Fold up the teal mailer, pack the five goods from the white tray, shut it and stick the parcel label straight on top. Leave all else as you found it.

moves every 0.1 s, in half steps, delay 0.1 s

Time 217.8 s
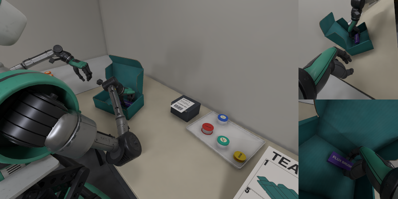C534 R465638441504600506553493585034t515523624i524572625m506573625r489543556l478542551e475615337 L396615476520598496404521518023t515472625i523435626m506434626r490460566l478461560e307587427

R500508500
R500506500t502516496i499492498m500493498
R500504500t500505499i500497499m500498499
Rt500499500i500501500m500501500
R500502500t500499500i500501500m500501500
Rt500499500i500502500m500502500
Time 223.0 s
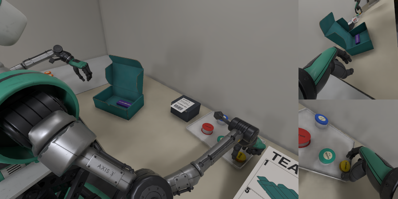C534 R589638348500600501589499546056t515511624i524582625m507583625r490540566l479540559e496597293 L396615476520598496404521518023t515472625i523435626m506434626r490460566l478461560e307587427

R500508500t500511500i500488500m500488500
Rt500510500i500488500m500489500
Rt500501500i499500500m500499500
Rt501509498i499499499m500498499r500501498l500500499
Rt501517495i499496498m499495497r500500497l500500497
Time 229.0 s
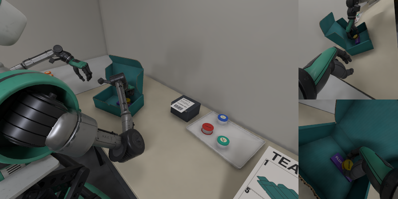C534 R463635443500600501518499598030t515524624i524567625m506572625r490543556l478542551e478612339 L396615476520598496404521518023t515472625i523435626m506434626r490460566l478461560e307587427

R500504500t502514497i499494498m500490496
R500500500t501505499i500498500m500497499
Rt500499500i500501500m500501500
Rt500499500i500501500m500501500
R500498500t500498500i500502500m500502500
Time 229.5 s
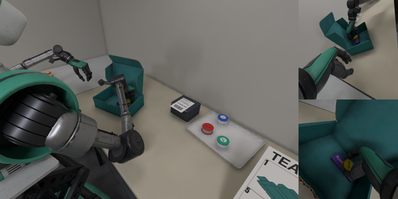C534 R463636443500600501518499598033t515523624i524569625m506572625r490543556l478542551e478612339 L396615476520598496404521518023t515472625i523435626m506434626r490460566l478461560e307587427

Rt500498500i500502500m500503500
R500496500t500495500i500507500m500506500r500499501l500499501
R499494498t500489500i500514500m500510500r500499502l500500503
R500486500t500488500i500513500m500513500r500498506l500499504
R500460500m500511499r500499504l501498506
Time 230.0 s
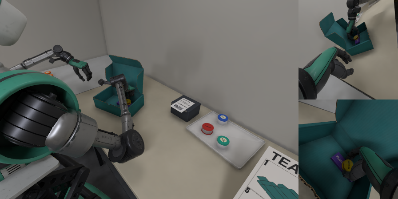C534 R463635443500600501518499598051t515514624i524580625m507581625r490542558l478542553e478612339 L396615476520598496404521518023t515472625i523435626m506434626r490460566l478461560e307587427

R500434496t500499500i499500500m500504499
R501430464501498497500t500497500i500503500m500503500r500498503l500500502e525486491
R503440430503498493500t500491500i500509500m500506500r500498503l500500502e534492460
R518454411501498494500m500505500r500499503
R535464408500498496500m500503500
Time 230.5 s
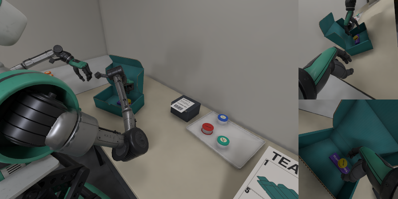C534 R463620434503600503517496598072t515504624i524590625m507592625r490539564l478540558e484609333 L396615476521598496404521518023t515472625i523435626m506434626r490460566l478461560e307587427

R554474417r500501501
R571482428496500498500r500501501l501499501
R585490443494500499500r500501501
R595494455494500501500
R600498464
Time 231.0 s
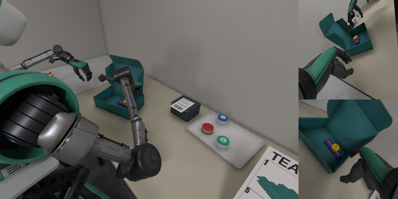C534 R481615415505600502517497599078t514500624i524593625m507594625r490540565l479539560e493605315 L396615476521598496404521518023t515472625i523435626m506434626r490460566l478461560e307587427

R601500470497500502500
R604502473497500502500
R603502476497500502500
R602502475497502502500
R601502473
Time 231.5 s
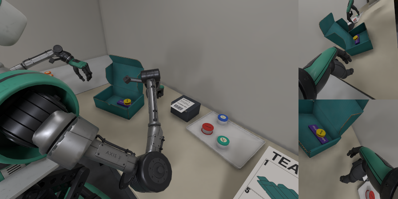C534 R508615408503600499517501599078t514500624i524593625m507594625r490540566l479539560e498598306 L396615476521598496404521518023t515472625i523435626m506434626r490460566l478461560e307587427

R600504468498500501500
R599504467
R599506467500502500500
R599506467501502502500
R600506464
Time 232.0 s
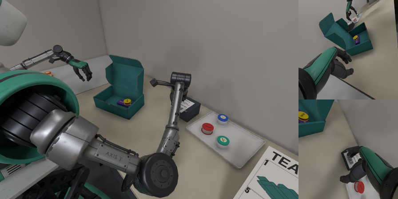C534 R534617400502600498518502598078t514500624i524593625m507594625r490540566l479539560e501594303 L396615476520598496404521518023t515472625i523435626m506434626r490460566l478461560e307587427

R597510463
R596514462502502499500
R594518463504502500500
R593528464504502500500
R583536467504500500500
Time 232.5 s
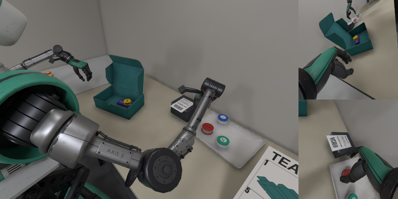C534 R560621390500600500518500598078t514500624i524593625m507594625r490540566l479539560e503590307 L396615476520598496404521518023t515472625i523435626m506434626r490460566l478461560e307587427

R551526480
R519510493
hold
R497498499
R497504499
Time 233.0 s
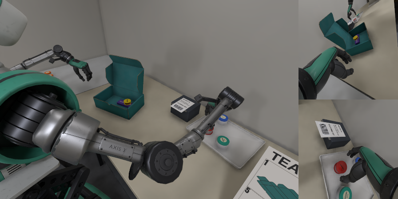C534 R569625387500600501518499598078t514500624i524593625m507594625r490540566l479539560e503590309 L396615476520598496404521518023t515472625i523435626m506434626r490460566l478461560e307587427

R502530499
R502554499
R501558497
R500546500t501504500i500497500m500497500
R500530500t501510500i500491500m500491500
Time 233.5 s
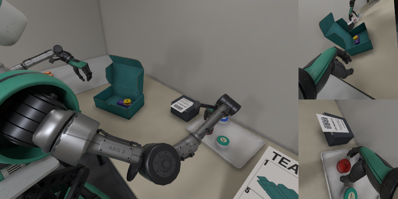C534 R569635386500600501518499598078t515500624i524593625m507594625r490540566l479539560e502593310 L396615476520598496404521518023t515472625i523435626m506434626r490460566l478461560e307587427

R498520501t500513500i500488500m500488500
R499510498t500513500i500488500m500488500
Rt500512500i500488500m500488500
Rt500510500i500488500m500488500
Rt500509500i500488500m500488500
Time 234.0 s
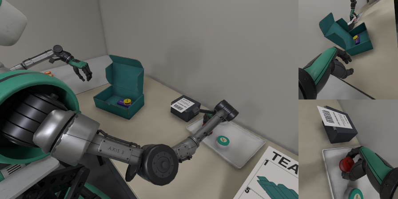C534 R569639386501600501518499598043t515518624i524575625m507576625r490540566l479539560e501594310 L396615476520598496404521518023t515472625i523435626m506434626r490460566l478461560e307587427

Rt500501500i499499500m500500499
Rt501511498i499498499m499498498r500500498l500500498
Rt502521496i499494498m499494497r500500497
R500496500t502521496i499491498m500491498l501500497
R500486500t502521495i499487497m500488497r500500497
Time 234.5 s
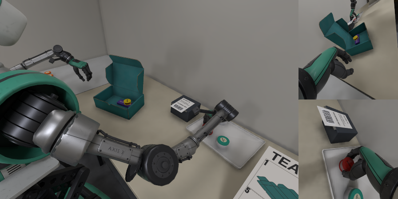C534 R569639386501600501518499598039t515520624i524574626m506575625r490540563l479539558e501594310 L396615476520598496404521518023t515472625i523435626m506434626r490460566l478461560e307587427

R500472500t501520495r500500497l501501497
R500446500
R500426500t501521495r500500497l500500498
R500444500l500500498
Rr499501497l500500498
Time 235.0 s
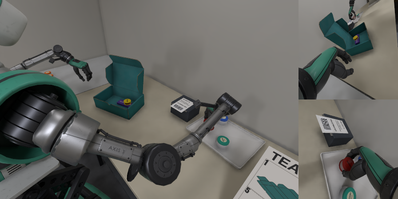C534 R569627386501600501518499598039t515520624i524573625m506574625r491540559l479539554e503590309 L396615476520598496404521518023t515472625i523435626m506434626r490460566l478461560e307587427

hold
R500500500l500501498
R494494501
R462474514500492500500t502521495r500501499
R428456528498484501500
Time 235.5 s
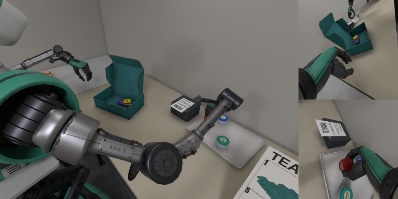C534 R568626387501600501518499598039t515520624i524573625m506574625r490541557l479540552e503591308 L396615476520598496404521518023t515472625i523435626m506434626r490460566l478461560e307587427

R406456537498480501500r500501499l500501499
R398466540498480501500
R396476541498480501500
R395482539498480501500
R392486539499482503500
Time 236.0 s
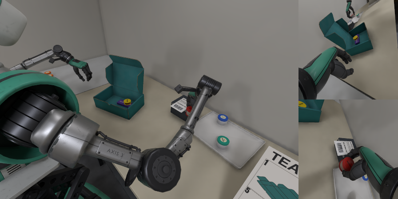C534 R543617396501600500501500600039t515520624i525573625m506574625r490542556l478541551e501593306 L396615476520598496404521518023t515472625i523435626m506434626r490460566l478461560e307587427

R393486536499482503500
R393486536499482503500
R393488536501482502500
R393490536501482502500
R393490536501484502500
